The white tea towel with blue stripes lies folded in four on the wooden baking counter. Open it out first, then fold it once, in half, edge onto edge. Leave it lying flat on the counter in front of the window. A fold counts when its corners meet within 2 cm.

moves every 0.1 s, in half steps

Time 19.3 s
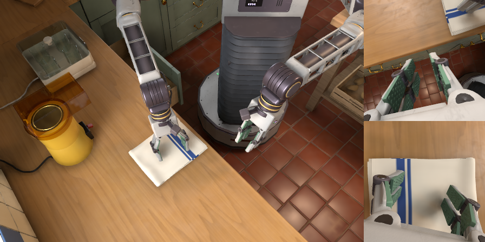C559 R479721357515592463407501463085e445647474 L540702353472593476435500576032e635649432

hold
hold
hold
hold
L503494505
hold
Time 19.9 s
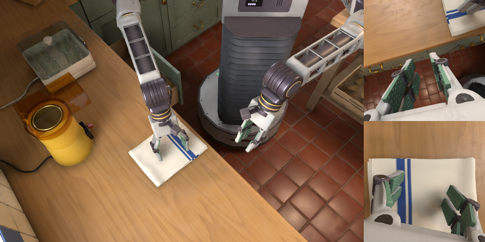C559 R479721357515592464407500463085e446647474 L540701354472593476435500576032e635648432

hold
hold
R504474503
R511450504501498502490
R533446500504490503485
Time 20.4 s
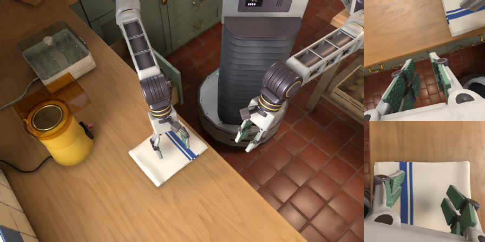C559 R480715358515592464408500461081e446645475 L540701354472593476435500576032e635648432

R555464498507480505467
R569478496510474506500
R575484495512472507477
R574488498512472507500e556494451
R566494499510474506500
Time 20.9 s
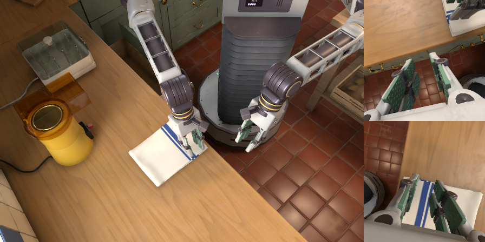C559 R499711356517596478420500440033e456643465 L540701354472593476435500576032e635648432

R544508499506484504500
R524520499
R508516503
hold
hold
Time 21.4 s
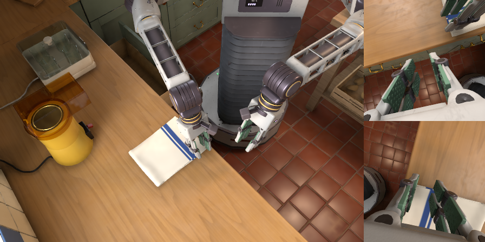C559 R503714356517597481423500436033e460644462 L540701354472593476435500576032e635648432

hold
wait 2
R503496501
hold
R503496501
L504496503
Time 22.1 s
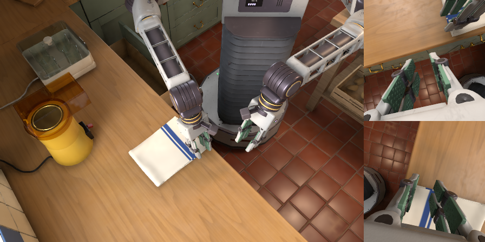C559 R503714355517597480423500436033e460644461 L540701354472593476435500576032e635648432

hold
hold
R502506504
R502516504
R501520502
R501520502
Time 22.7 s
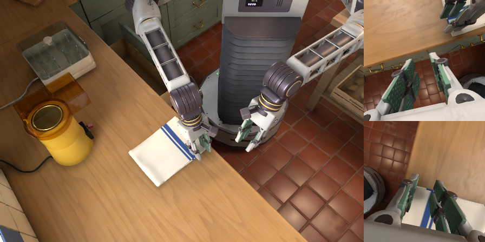C559 R503717356517597481423500436033e460645461 L540701354472593476435500576032e635648432

R502518504
R502514504
hold
hold
hold
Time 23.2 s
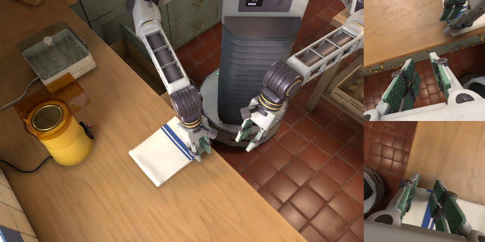C559 R503720355517597480423500436033e460646461 L540701354472593476435500576032e635648432

R502500504
R504496503
hold
R503498501
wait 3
R503498501
R504498500498500501490
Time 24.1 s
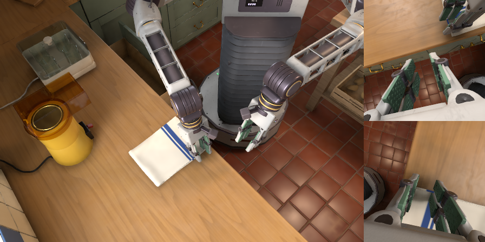C559 R503720355517597481423500436033e460646460 L540701354472593476435500576032e635648432

hold
R504498500500500500490
R504498500500500500490
R504498500500500500490
R503498501498500501493
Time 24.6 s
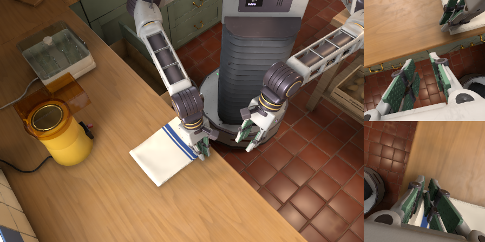C559 R504720355517597481423500436009e461646460 L540701354472593476435500576032e635648432

R503496501498500501494
R503496501
hold
hold
R499498507500500500508
R495498509500500500520
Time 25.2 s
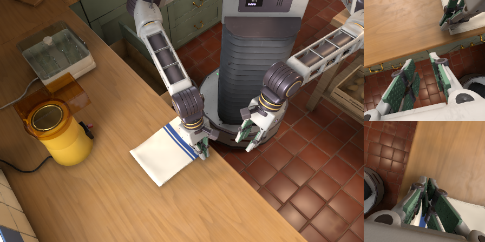C559 R504720355516597480423500436006e461646460 L540701354472593476435500576032e635648432

hold
R502498504500500500514
hold
R502498504500500500511
R502498504
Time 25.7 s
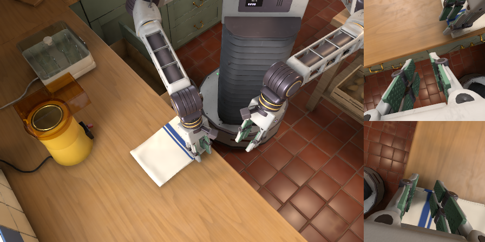C559 R503720355516597480423500436040e460646461 L540701354472593476435500576032e635648432

hold
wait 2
R504498503
R503496501
R503486501
R502476504
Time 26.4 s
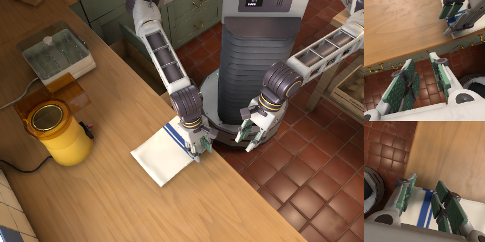C559 R503719355517597480423500436042e460646461 L540701354472593476435500576032e635648432

R502480504
R502490504
hold
hold
R484498503515500513493
R469502506529500524490
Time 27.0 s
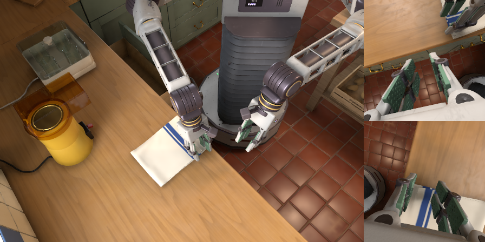C559 R501717356513598485423500436041e462645459 L540701354472593476435500576032e635648432

R477506507527500525500
R483510506520500519500
R489512505511500510500
R495514504
hold
